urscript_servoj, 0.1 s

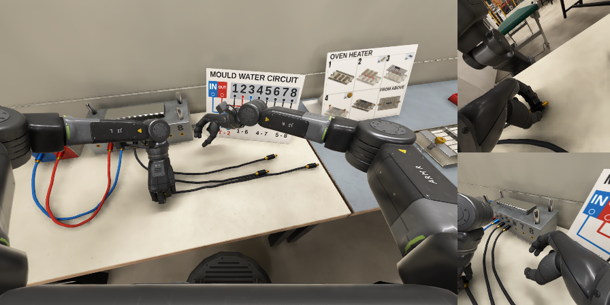R joints 73 20 -90 77 -84 31 -152, 507 99 100, -33 55 -77, 86 52 1, 34, tips 14 23 125, 24 71 125, 6 72 125, -10 40 66, -21 39 60. L joints 86 39 -118 90 -59 85 56, 331 231 16, -8 9 -99, 97 22 -6, 15, tips 16 -31 125, 24 -61 125, 7 -61 125, -10 -40 66, -22 -39 59. Torso joints 365. Base. Head 0 52. Camera 70 1 589, 61 0 -79, 0 -100 0
servoj([1.2773, 0.3477, -1.5687, 1.3426, -1.4609, 0.5371, -2.6570]) # right
rq_move(166) # right
set_thumb([0.014, 0.023, 0.125]) # right
set_index([0.024, 0.071, 0.125]) # right
set_middle([0.006, 0.072, 0.125]) # right
set_ring([-0.010, 0.040, 0.066]) # right
set_little([-0.021, 0.039, 0.060]) # right
servoj([1.5085, 0.6772, -2.0680, 1.5628, -1.0371, 1.4816, 0.9749]) # left
rq_move(216) # left
set_thumb([0.016, -0.031, 0.125]) # left
set_index([0.024, -0.061, 0.125]) # left
set_middle([0.007, -0.061, 0.125]) # left
set_ring([-0.010, -0.040, 0.066]) # left
set_little([-0.022, -0.039, 0.059]) # left
set_torso([0.365])
set_base([0.000, 0.000, 0.0000])
set_head([-0.0007, 0.9090])

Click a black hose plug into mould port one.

set_thumb([0.015, 0.023, 0.125]) # right
set_index([0.024, 0.072, 0.126]) # right
set_middle([0.006, 0.071, 0.126]) # right
servoj([1.5033, 0.6749, -2.0696, 1.5581, -1.0351, 1.4823, 0.9717]) # left
rq_move(254) # left
set_thumb([0.020, -0.067, 0.108]) # left
set_index([0.021, -0.044, 0.119]) # left
set_middle([0.006, -0.046, 0.117]) # left
set_ring([-0.010, -0.040, 0.063]) # left
set_little([-0.021, -0.039, 0.057]) # left
